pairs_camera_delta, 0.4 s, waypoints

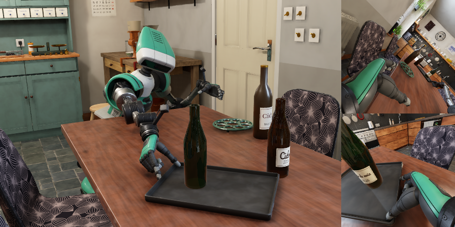R -6 182 1166, 63 75 -18, -50 22 -83, 74, tips 14 -13 122, 15 109 122, 6 43 74, -10 40 66, -21 39 59. L 215 -115 1993, -38 37 -85, -92 -4 39, 96, tips 15 12 123, 21 -106 124, 4 -106 125, -13 -107 122, -28 -104 102. Camera 1238, -3 -97 -25

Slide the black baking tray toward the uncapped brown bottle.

R: position x=+8 y=+5 z=+6 rotation rx=-0.5 ry=-3.1 rz=+0.1 grip=-17 thumb thumb_x=-20 thumb_y=+2 thumb_z=-3 index index_x=+7 index_y=-11 index_z=+3 middle middle_x=+0 middle_y=+0 middle_z=+0 ring ring_x=+0 ring_y=+0 ring_z=+0 little little_x=+0 little_y=+0 little_z=-1 | L: position x=+1 y=+1 z=+0 rotation rx=+0.0 ry=+0.0 rz=+0.1
